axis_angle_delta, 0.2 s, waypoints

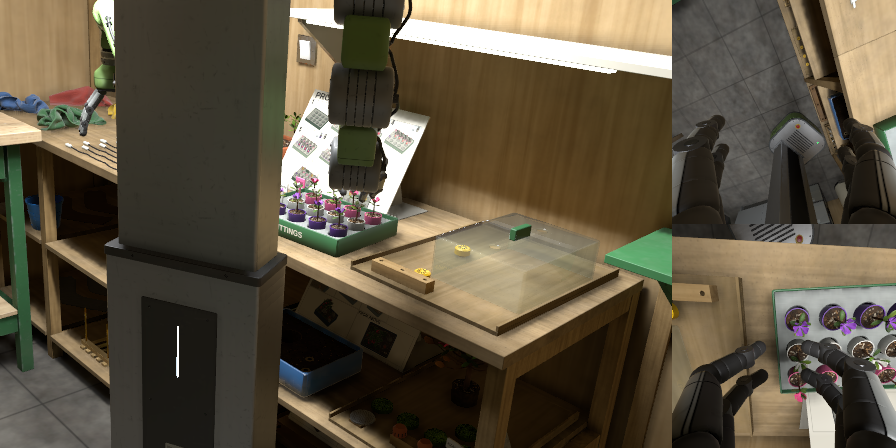R 429 -106 978, 8 -2 -100, 37 93 1, 38, tips 19 -27 146, 18 27 146, -18 27 146, -18 -27 146. L 332 461 1059, 0 0 -100, 64 -77 0, 126, tips 18 74 147, 18 -74 147, -18 -74 147, -18 74 147. Base. Camera -1144 -560 1473, 90 29 -33, 33 -94 8

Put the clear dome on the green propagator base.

right position: -0.2 -4.7 0.1; rotation: -0.33 0.73 -0.60 1.1; gripper: 4.0; thumb: 0.0 -0.1 0.0; index: 0.0 0.1 0.0; middle: 0.0 0.0 0.0; ring: 0.0 -0.1 0.0
left position: 0.0 0.0 0.0; rotation: 0.96 0.27 -0.04 0.1
base: 0.0 0.0 0.0
